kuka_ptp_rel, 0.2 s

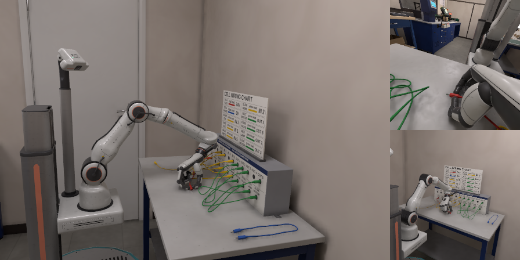R joints 5 29 89 -65 126 147, 504 -164 -3, -3 -42 -91, -100 7 1, 0, tips 24 52 153, 26 80 156, 9 62 92, -14 58 81, -31 59 74. Torso joints 283. Base. Camera 16 -1390 573, 37 91 -20, 93 -37 4

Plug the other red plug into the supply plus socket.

GRIP(0.1)
SET_thumb({thumb_x 0.8, thumb_y 3.8, thumb_z -2.1})
SET_index({index_x 1.1, index_y -3.7, index_z -2.1})
SET_middle({middle_x 0.0, middle_y 1.2, middle_z -1.0})
SET_ring({ring_x -0.4, ring_y 1.0, ring_z -0.9})
